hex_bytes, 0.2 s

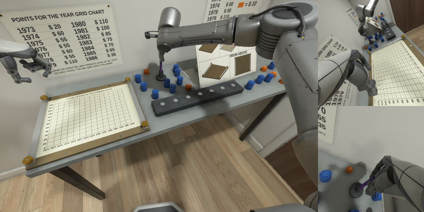R 13 375 681, 0 100 0, -11 0 99, 0, tips 18 39 122, 19 63 123, 7 47 72, -11 44 64. L -422 293 395, 0 100 0, -78 0 -63, 20, tips 16 -25 122, 17 -76 123, 7 -47 80, -11 -44 71. Base. Camera 1275, 0 74 67, 100 0 0

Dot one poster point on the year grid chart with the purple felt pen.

800803703800800800FFF8008008008008008008008007F48008087F2800800800800800800CF5800800800800800800800800800800800800800800800
